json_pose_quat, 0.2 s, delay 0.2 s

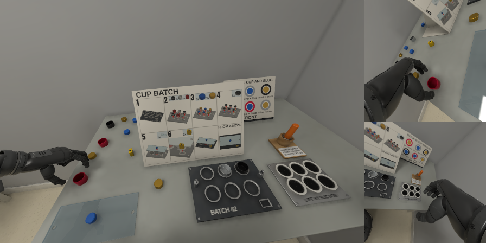R 298 -302 304, 0 0 -100, 100 0 0, 60, tips 15 10 124, 21 85 126, 4 85 125, -12 85 122, -27 83 111. L 239 477 56, 1 0 -100, -96 28 -1, 60, tips 15 -9 125, 24 -84 126, 7 -84 125, -10 -41 66, -22 -39 60. Base. Camera 154 27 459, 72 25 -65, 29 -96 -5
{"right": {"position": [0.298, -0.302, 0.304], "rotation": [0.000, -0.707, -0.707, 0.000], "gripper": 0.060, "thumb": [0.015, 0.010, 0.124], "index": [0.021, 0.085, 0.126], "middle": [0.004, 0.085, 0.125], "ring": [-0.012, 0.085, 0.122], "little": [-0.027, 0.083, 0.111]}, "left": {"position": [0.239, 0.477, 0.056], "rotation": [0.004, -0.599, 0.801, -0.001], "gripper": 0.060, "thumb": [0.015, -0.009, 0.125], "index": [0.024, -0.084, 0.126], "middle": [0.007, -0.084, 0.125], "ring": [-0.010, -0.041, 0.066], "little": [-0.022, -0.039, 0.060]}, "base": [0.000, 0.000, 0.000]}

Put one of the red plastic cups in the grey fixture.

{"right": {"thumb": [0.015, 0.009, 0.124], "index": [0.021, 0.084, 0.126], "little": [-0.028, 0.087, 0.109]}, "left": {"position": [0.240, 0.476, 0.056], "little": [-0.021, -0.039, 0.059]}}
